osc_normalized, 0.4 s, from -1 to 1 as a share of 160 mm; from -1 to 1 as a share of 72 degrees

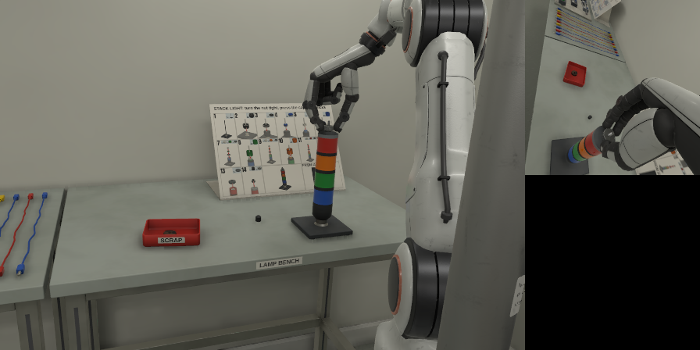R 584 -298 274, -1 0 -100, 78 62 0, 18, tips 21 48 176, 33 88 178, 9 86 178, -14 57 92, -30 56 83. Camera -215 487 461, 77 -57 -28, -58 -81 4

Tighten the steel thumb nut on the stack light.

[-0.003, 0.009, 0.002, 0.004, 0.000, -0.441, 0.97, 0.001, 0.024, -0.006, -0.002, -0.010, -0.007, -0.005, -0.014, -0.011, 0.001, 0.000, -0.029, 0.004, 0.007, -0.021]
